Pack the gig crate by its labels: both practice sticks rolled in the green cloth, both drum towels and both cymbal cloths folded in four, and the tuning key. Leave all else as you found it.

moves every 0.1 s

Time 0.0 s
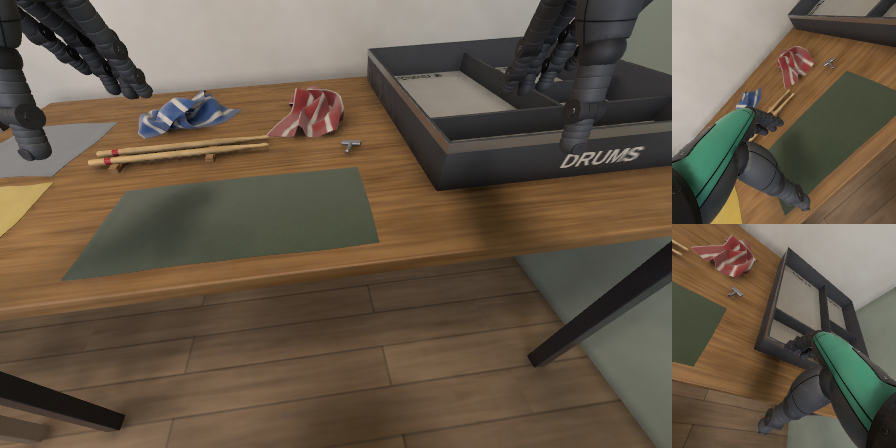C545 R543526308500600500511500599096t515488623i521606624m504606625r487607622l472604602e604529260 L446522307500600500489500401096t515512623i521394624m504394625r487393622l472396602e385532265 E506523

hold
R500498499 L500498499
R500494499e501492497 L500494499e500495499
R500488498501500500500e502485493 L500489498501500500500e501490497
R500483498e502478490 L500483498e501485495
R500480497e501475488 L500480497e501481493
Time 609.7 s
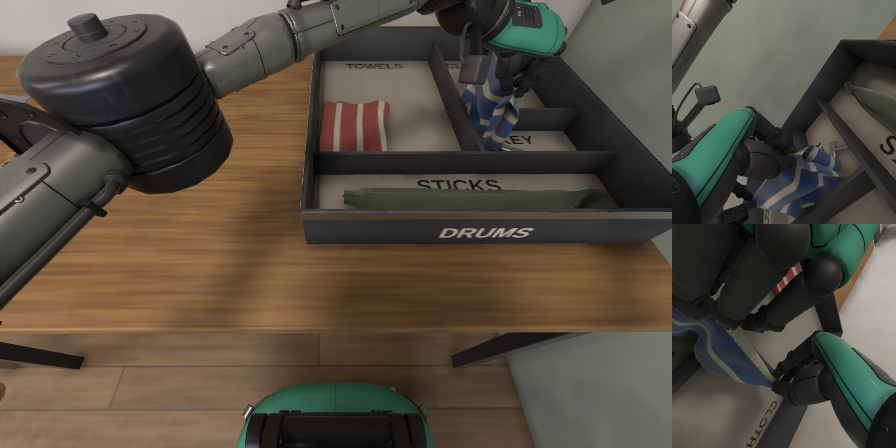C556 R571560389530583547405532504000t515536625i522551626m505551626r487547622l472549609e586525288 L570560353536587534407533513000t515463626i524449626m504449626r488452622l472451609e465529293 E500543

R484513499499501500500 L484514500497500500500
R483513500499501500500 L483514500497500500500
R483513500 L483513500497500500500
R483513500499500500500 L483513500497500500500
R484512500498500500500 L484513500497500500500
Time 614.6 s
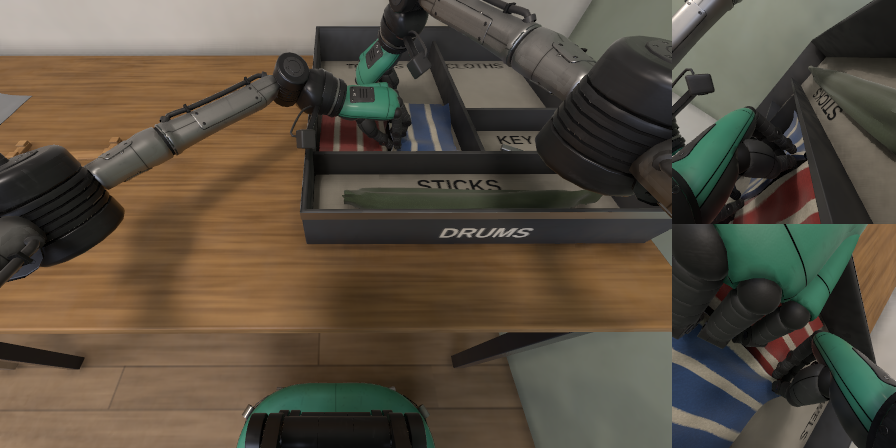C556 R527587390544581539411545507000t515536625i522551626m505551626r487547622l472549609e558534295 L527587354548586517413548509000t515463626i524449626m504449626r488452622l472451609e427554290 E500543

hold
Rt502522491i498490495m500493496r500501500l500501501 Lt502474490i496513495m500506497r500499500l500499501
Rt501512496i498498498m499500498r500507500l498506501 Lt501487495i497504498m500499498r499493500l498494501
Rt500500498i499508499m500509499r500509500l501509500 Lt500501498i499493500m500492499r500488500l500487500
Rt500494500i499510500m500511500r500512500l501512500 Lt500506499i499489500m500490500r500491500l500489500
Rt500492500i500510500m500510499r500510500l501509500 Lt501507499i499488499m500491500r500491500
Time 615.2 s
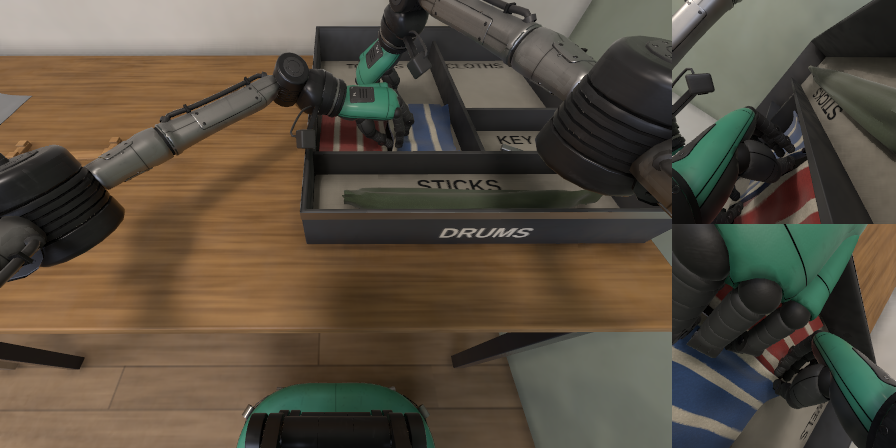C556 R527587390544581539411545507003t515538623i521555625m504557625r487554622l472556609e558534295 L527587354548586517413548509003t515462624i522446626m504443625r487444622l472442609e427554290 E500543

Rt500494501i500505501m500504500l500506500 Li499493499m500496500r500495500l501495500
Rt500498500i500501500 Lt500502500i500498500
hold
Rm500499500
hold
hold
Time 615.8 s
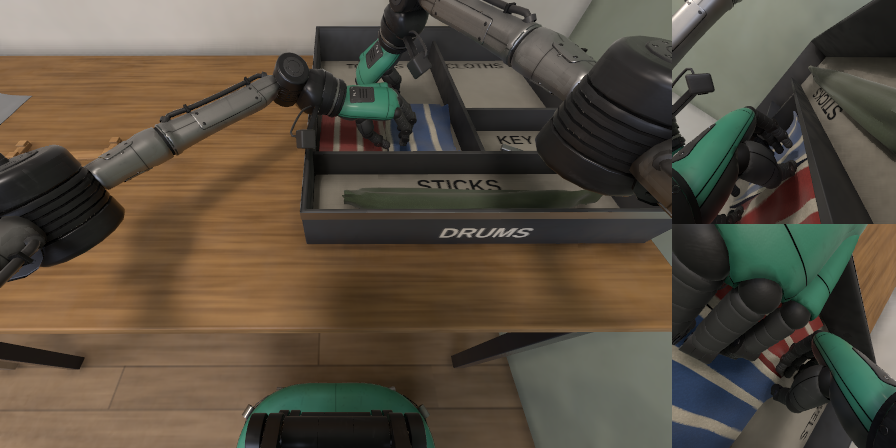C556 R527587390544581539411545507016t515531624i521562625m504562625r487563622l472564609e558534295 L527587354548586517413548509017t515469624i521437626m504437625r487437622l473435609e427554290 E500543

R496498500 L497498500
R493497500 L495496500
R491495500 L492494500500500501500
R492493499500500501500 L492492500
R493491499 L492491499500500501500
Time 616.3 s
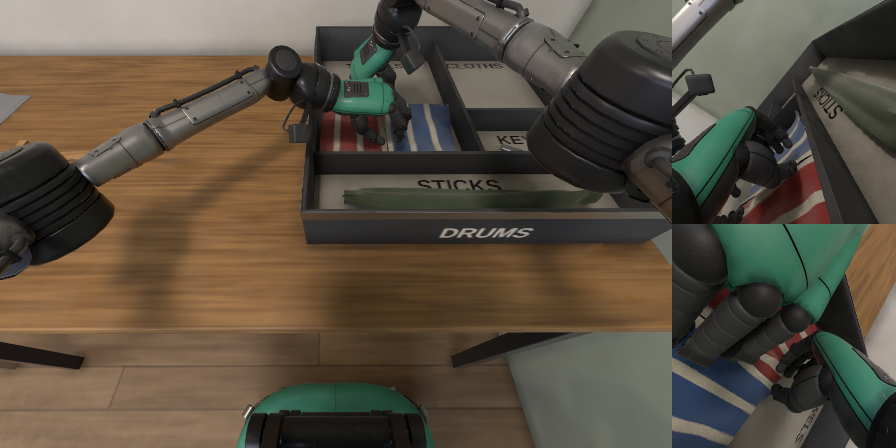C556 R524585390543581539411544507016t515531624i521562625m504562625r487563622l472564609e555533295 L524584354548586517412547509017t515469624i521437626m504437625r487437622l473435609e425553290 E500543

R494490499500499501500 L492490499500500501500e491491501
R495487499499499502500 L491488499500499503500
R496485498499499504500 L492486499500499504500
R497480498499500505500 L492483497499498506500
R499478497499500506500 L493481496499497507500
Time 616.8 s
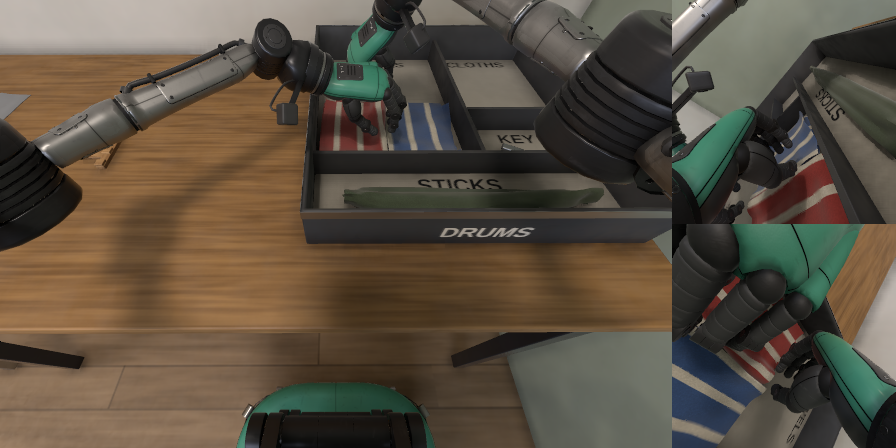C556 R522577389539584538408539506016t515531624i521562625m504562625r487563622l472564609e556530295 L520578353541589517409541507017t515469624i521437626m504437625r487437622l473435609e420547290 E500543

R499477497498500507500 L492479497499496507500
R499478496498501508500 L490480497498496507500
R500479495498502507500 L489480496498496507500
R503479495498502507500e512491499 L489481495498495506500
R504480493497503507500e515491498 L490481494498494505500
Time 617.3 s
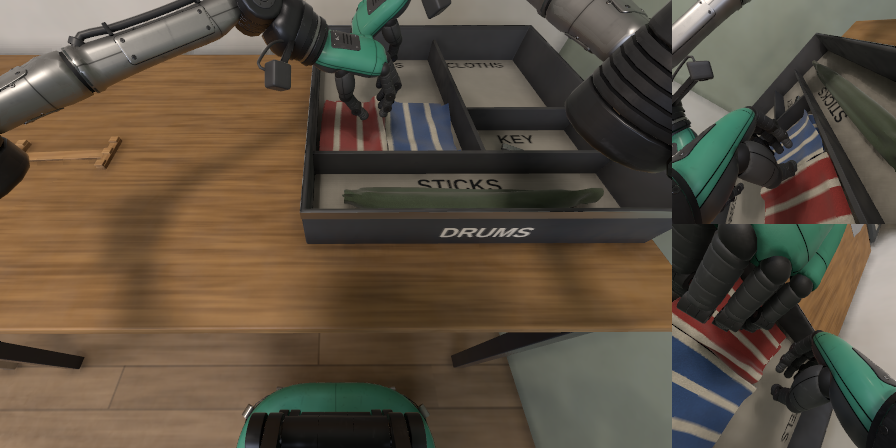C556 R521567387528590534404528507016t515531624i521562625m504562625r487563622l472564609e560527295 L514568352530594518405530498017t515469624i521437626m504437625r487437622l473435609e416537290 E500543

R506481491497505507500e519494498 L488482493497493505500e488476496
R508482489497506507500 L487482492496491505500e487476495
R510480488497507508500 L485480491496490505500
R511481485497508509500 L484481488496489505500
R512481483497510509500 L482480487496488504500
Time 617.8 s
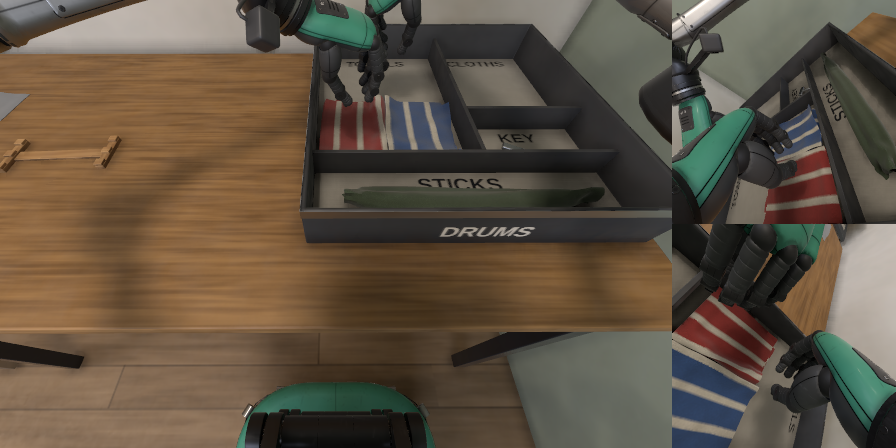C556 R525557380519594527403515517016t515531624i521562625m504562625r487563622l472564609e572525293 L507559347519597516404522481017t515469624i521437626m504437625r487437622l473435609e409525287 E500543

R514482482496511509500 L481480487495486504500
R515481481496511509500 L480480487494485503500
R518481480497512510500 L479480486494485503500
R518482480498512510500 L480482485494485502500e485481485
R513489486498508506500e522499488 L487488490496490501500
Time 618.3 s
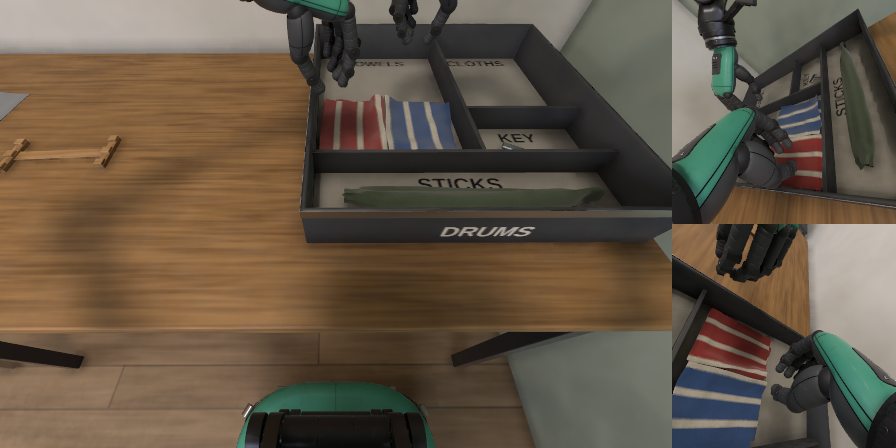C556 R533548370508598520407500536016t515531624i521562625m504562625r487563622l472564609e590525286 L496549340511599511412515455017t515469624i521437626m504437625r487437622l473435609e400515280 E500543

hold
L499499500
hold
R500500500500500500500
hold
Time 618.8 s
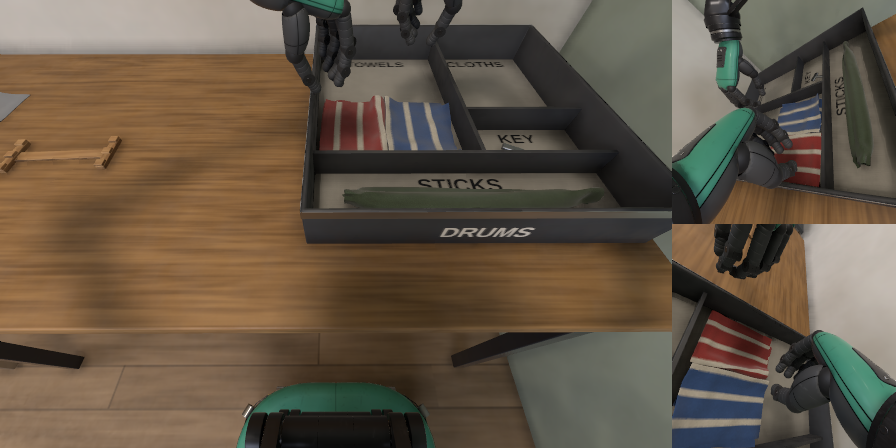C556 R534548370508598519407500537016t515531624i521562625m504562625r487563622l472564609e592525285 L496550340511599510412514454017t515469624i521437626m504437625r487437622l473435609e399514279 E500543

hold
hold
R500499487499507501500t500497500i500504500m500504500r500504500l500504500 L493498494498493500500t500502500i500498500m500498500r500497500l500497500
R501498473498514503500t500491500i500509500m500509500r500509500l500509500 L485496489496486499500t500508500i500492500m500492500r500491500l500492500
R502496465497519504500t500486500i500514500m500514500r500511500l500512500 L481494485495482498500t500513500i500487500m500487500r500487500l500488500
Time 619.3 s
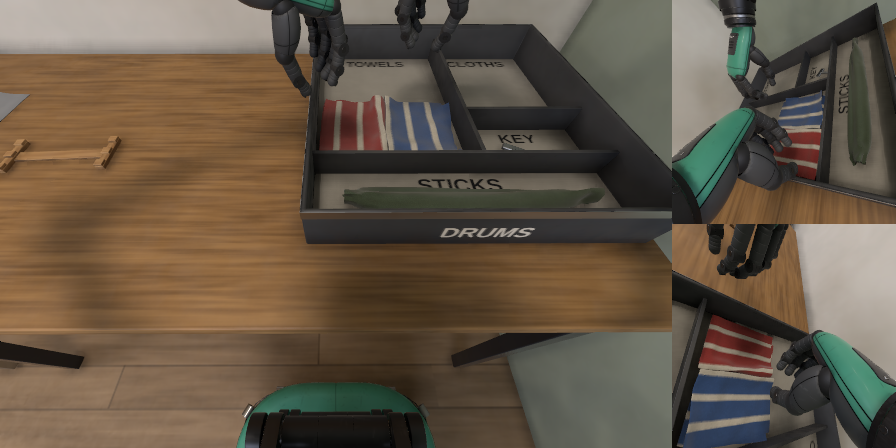C556 R534548363508598517412499548029t515525624i521569625m504569625r487569622l472571609e596526281 L492549337511599508419513443027t515474625i521432626m504432625r487431622l473429610e397513276 E500543

R501496466497519504500t500487500i500513500m500513500r500511500l500512500 L482495484495482498500t500514500i500486500m500487500r500487500l500487500
R500497469497518504500r500509500l500509500 L483496486496483498500t500509500
R499499470497517504500e519496482 L483497488496483498500m500496500
R500498471497517504500 L484498488496483498500
R500498471497518504500 L485497488497483498500
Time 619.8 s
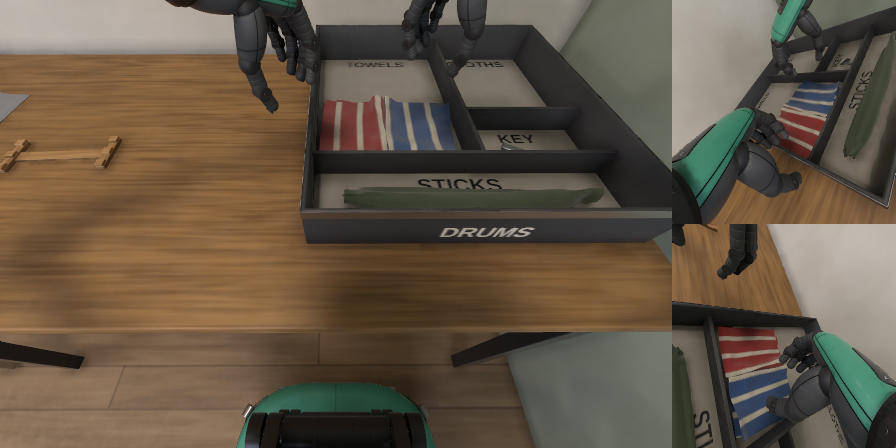C556 R534547348505599511432496573050t515515624i521579625m504579625r487580622l472582610e607525272 L484547330513599504440511421050t515486625i521420626m504421625r487421622l473418610e389511268 E500543

R500498472497518505500 L486498487498484498500
R500499473497517505500 L487499488498485499500
R499500474498517505500 L489501488498485499500
R498500474498517505500 L489500488498485499500e495495490
R497500475498516505500 L490501488498485499500
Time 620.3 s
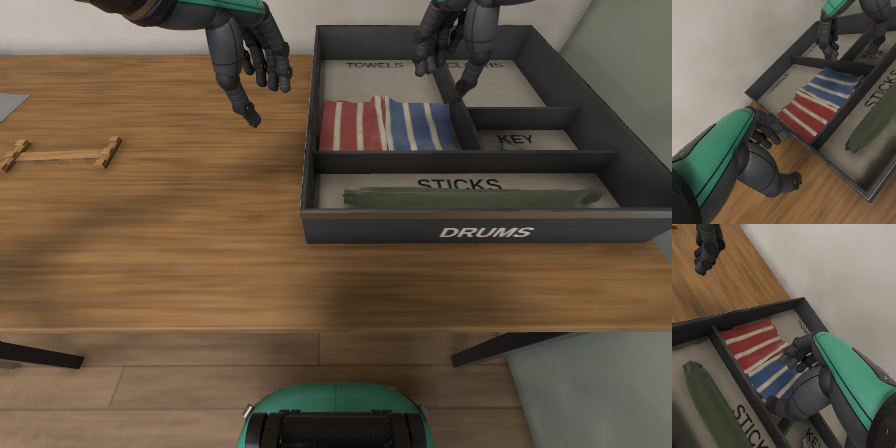C556 R533547334499600507457494590050t515515624i521579625m504579625r487580622l472582610e613524265 L478547324515599505464510407050t515486625i521420626m504421625r487421622l473418610e385511262 E500543

R496500475498516505500 L490501488499486500500
R495502476499516505500 L491502488499486500500
R494502478499516505500 L491501490499486499500
R492503479499516505500 L491502490499486499500
R491503479499515506500 L492503490499487500500
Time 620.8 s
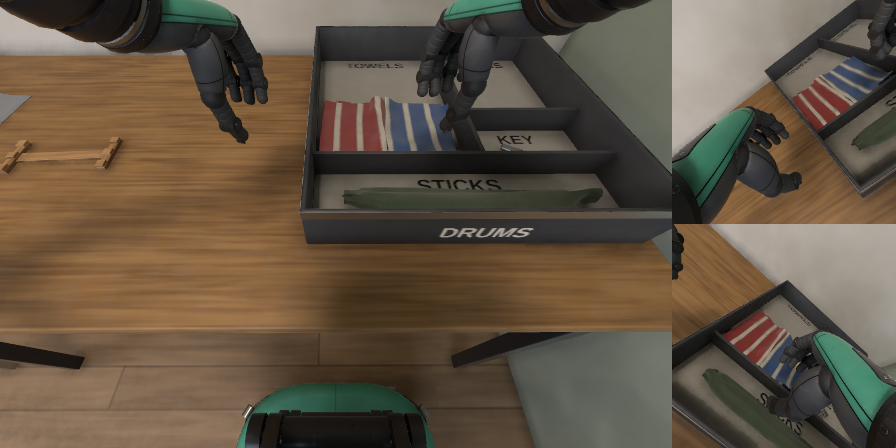C556 R530548323491599507485492598050t515515624i521579625m504579625r487580622l472582610e614524263 L473548319515599507488509401050t515486625i521420626m504421625r487421622l473418610e383510259 E500543

R491504479500515506500e497495502 L493504490499487500500
R492504482500514505500 L495504492500488500500
R494503488500509503500 L497503495500493500500
R497500496500504502500
hold
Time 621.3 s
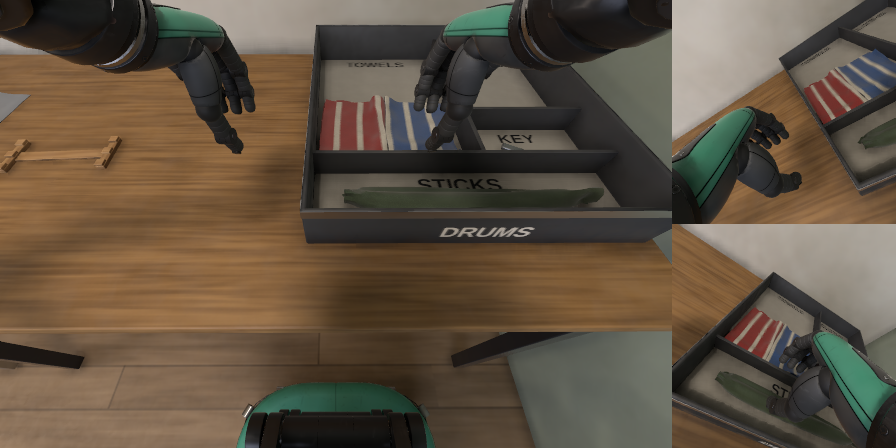C556 R527549317486599509501491600050t515515624i521579625m504579625r487580622l472582610e614522264 L471549317514599509501509400050t515486625i521420626m504421625r487421622l473418610e383509259 E500543

R500500500
hold
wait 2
B500502500
B499506500
B499511500
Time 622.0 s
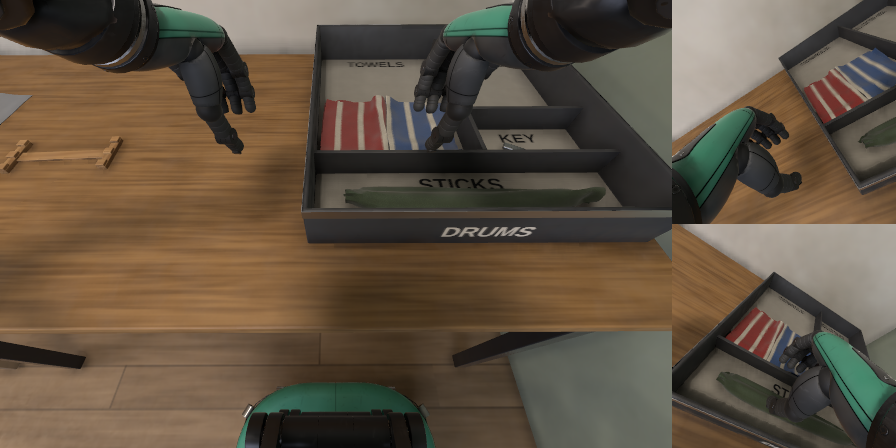C556 R526549317486599509501491600050t515515624i521579625m504579625r487580622l472582610e614522264 L471549316514599509501509400050t515486625i521420626m504421625r487421622l473418610e383509259 E500543

B498516500
B498522500
B497527500
B497531500
B496535500
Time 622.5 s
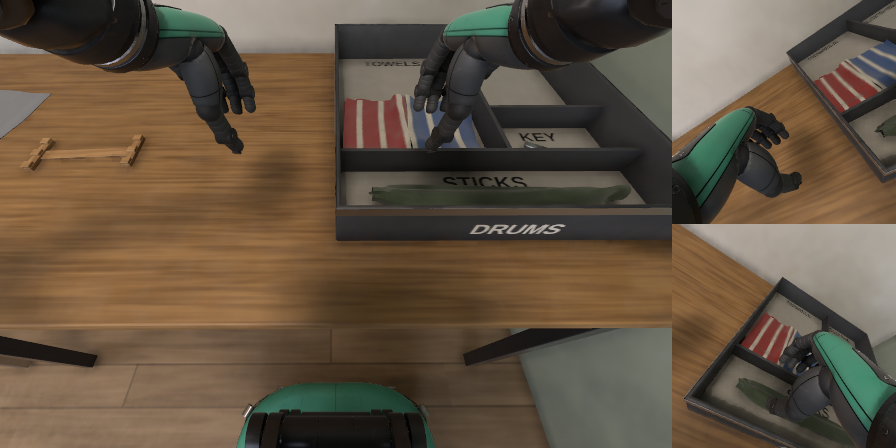C556 R526549317486599509501491600050t515515624i521579625m504579625r487580622l472582610e615522264 L471549317514599509501509400050t515486625i521420626m504421625r487421622l473418610e385509259 E500543

B496540500
B496544500
B496548501
B495551501
B494555500
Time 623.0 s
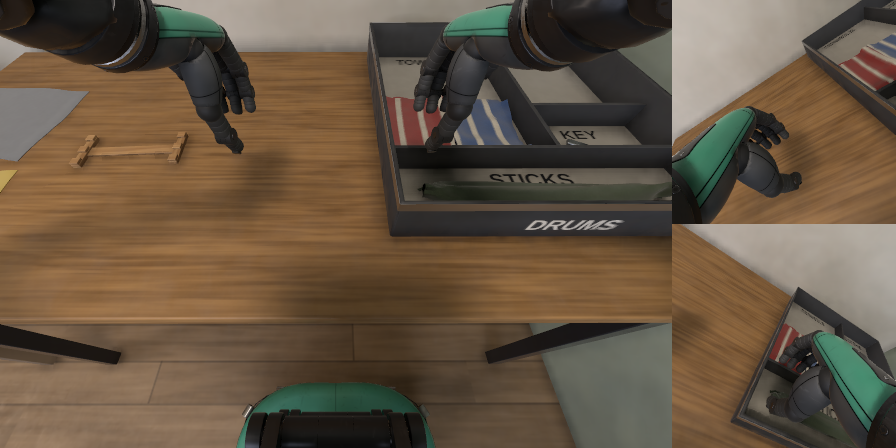C556 R526549317486599509501491600050t515515624i521579625m504579625r487580622l472582610e616522264 L471549316514599509501509400050t515486625i521420626m504421625r487421622l473418610e386509259 E500543

B494558500
B494561500
B494563501
B493565500
B493566501
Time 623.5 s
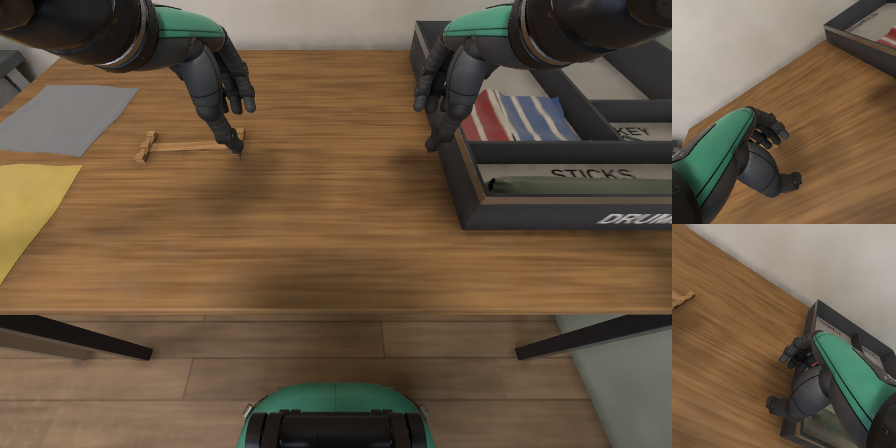C556 R526549317486599509501491600050t515515624i521579625m504579625r487580622l472582610e617522264 L471549316514599509501509400050t515486625i521420626m504421625r487421622l473418610e386509259 E500543

B493568500
B493569501
B493570500
B493570501
B493570500
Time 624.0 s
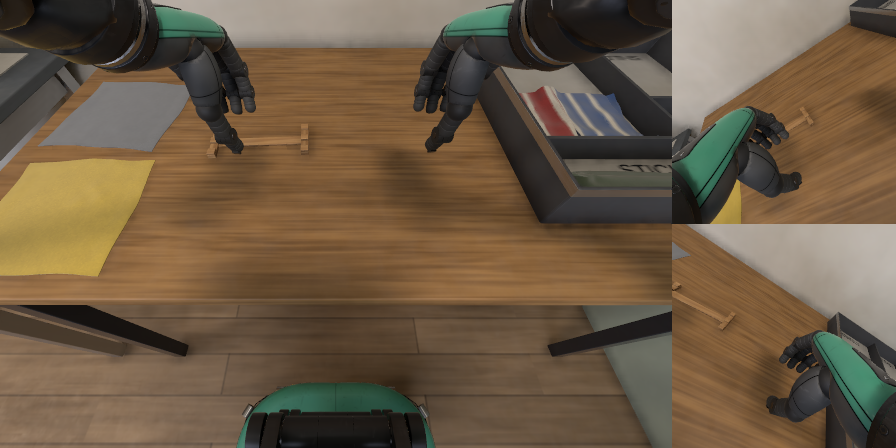C556 R526549317486599509501491600050t515515624i521579625m504579625r487580622l472582610e617522264 L471549317514599509501509400050t515486625i521420626m504421625r487421622l473418610e387509260 E500543

B493570500
B493569500
B493568501
B493566501
B494564500
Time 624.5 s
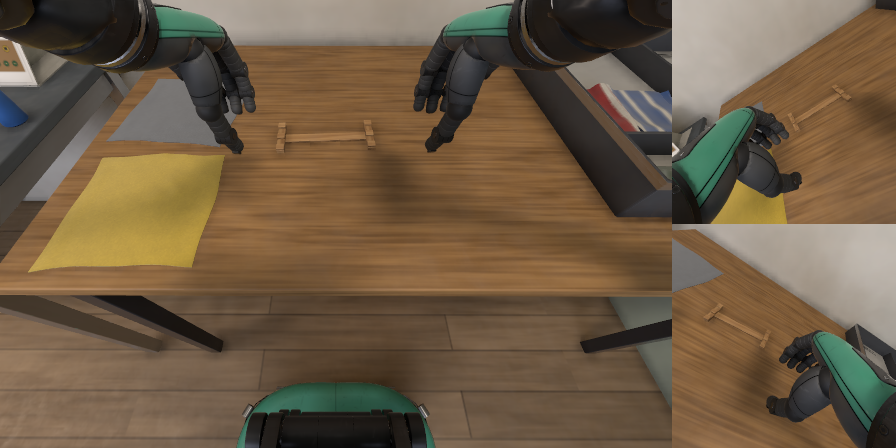C556 R527549317486599509501491600050t515515624i521579625m504579625r487580622l472582610e617522264 L471549317514599509501509400050t515486625i521420626m504421625r487421622l473418610e387509260 E500543

B494562500
B494559500
B494556501
B495553501
B495550500
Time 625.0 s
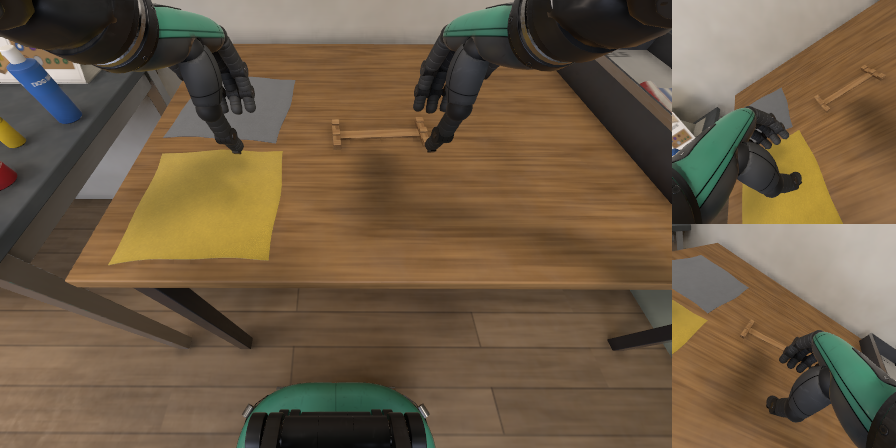C556 R526549317486599509501491600050t515515624i521579625m504579625r487580622l472582610e616522264 L471549317514599509501509400050t515486625i521420626m504421625r487421622l473418610e386509260 E500543

B495546500
B495542500
B496538500
B497534500
B497529501
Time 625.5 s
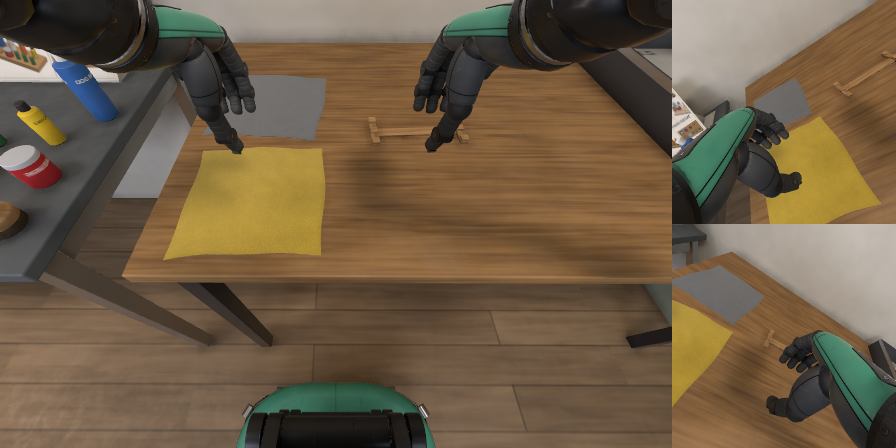C556 R527549317486599509501491600050t515515624i521579625m504579625r487580622l472582610e615522264 L471549317514599509501509400050t515486625i521420626m504421625r487421622l473418610e385509259 E500543

B498524500
B498519500
B499514500
B499509500
hold
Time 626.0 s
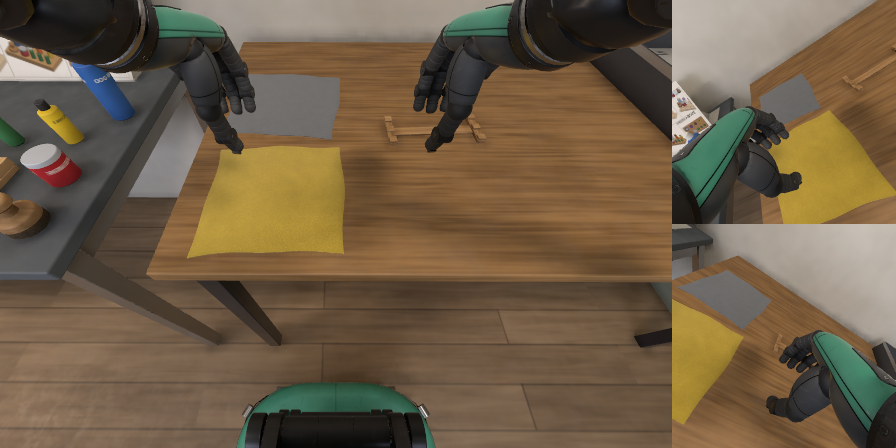C556 R527549317486599509501491600050t515515624i521579625m504579625r487580622l472582610e614522264 L471549317514599509501509400050t515486625i521420626m504421625r487421622l473418610e384509259 E500543

hold
hold
hold
hold
hold
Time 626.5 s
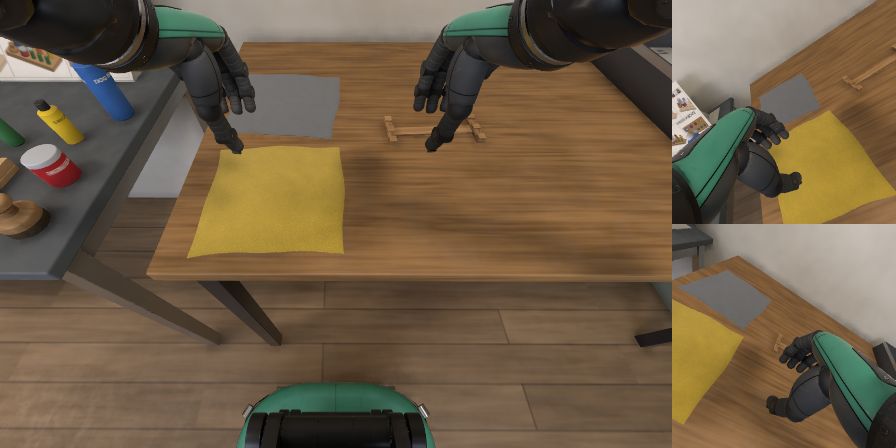C556 R526549317486599509501491600050t515515624i521579625m504579625r487580622l472582610e614522264 L471549317514599509501509400050t515486625i521420626m504421625r487421622l473418610e383509259 E500543

hold
hold
R484513506499500500500 L485512506499500501500
R467526513498500499500 L470525512498500501500
R457534516498500498500 L461533515497500501500
R460532516499501498500 L464531515
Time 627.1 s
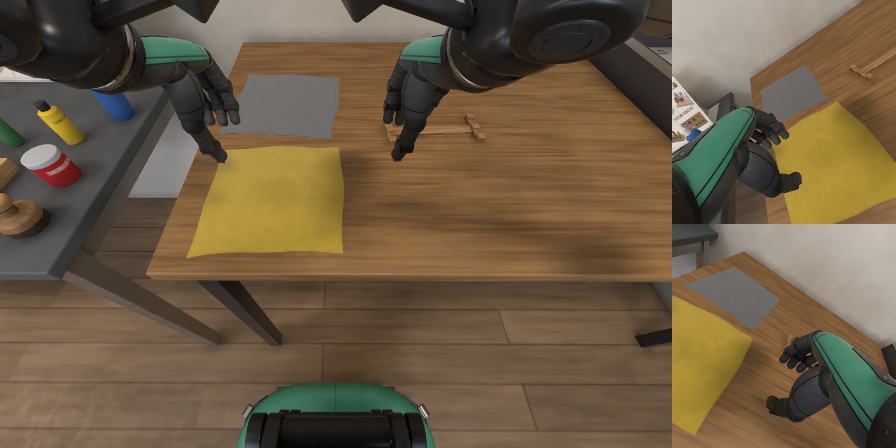C556 R516557321487599506501494600050t515515624i521579625m504580625r487580622l472582610e605524274 L462557320513599506500506400050t515486625i521420626m504421625r487421622l473418610e379516254 E500543

R467530514499501499500e469507527 L470529512498500501500
R472529513499500499500 L476530510498500502500
R477529511499500499500 L481530508
R480530509499500499500 L484530508499500502500
R484531507499500499500 L487530507e499505498
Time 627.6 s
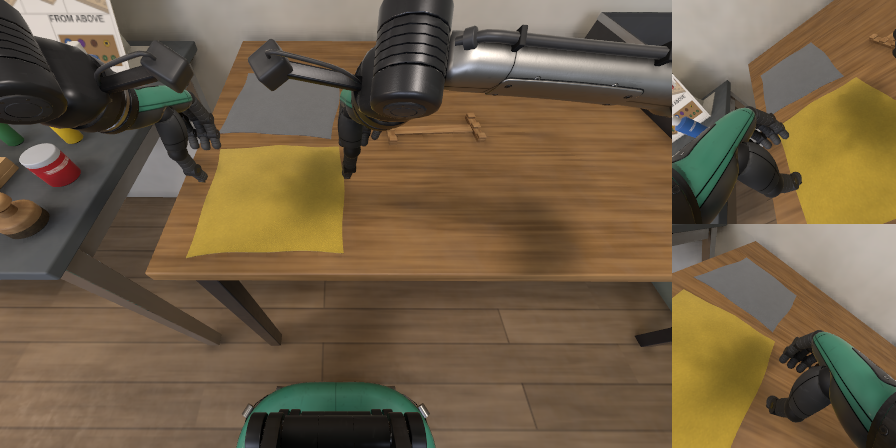C556 R503572327490599504501496600050t515515624i521579625m504580625r487580622l472582610e592529285 L450572325510599503500503400050t515486625i521420626m504421625r487421622l473418610e375523248 E500543

R487532506499499499500 L490531506499501502500
R490531506499499499500 L492530505499501502500
R492529505499499498500e490510505 L495529505499501502500
R495525503499499498500e492507503 L496526504500501502500
R497520502e495506502 L497521502
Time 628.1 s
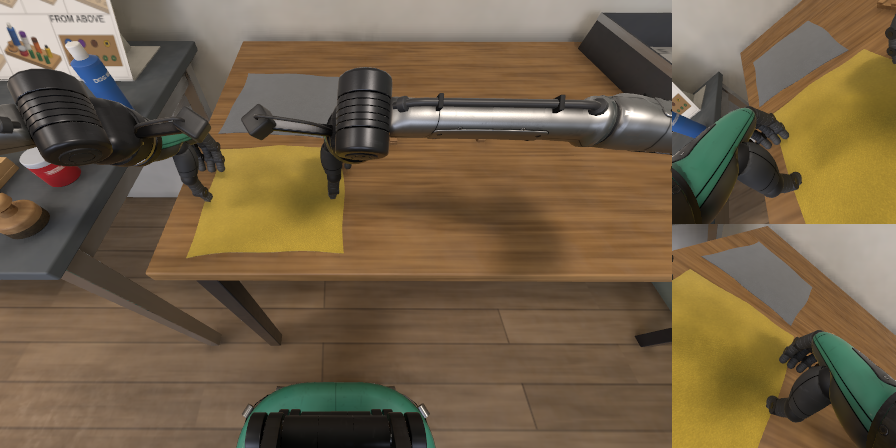C556 R498587329493600501500499600050t515515624i521579625m504580625r487580622l472582610e586535288 L446587328507600501498501400050t515486625i521420626m504421625r487421622l473418610e375525250 E500543

R499515501 L499516499
R500512499 L500512499500500500500
R500509499 L500508500
R500508499 L500507500
R500505500 L500505500
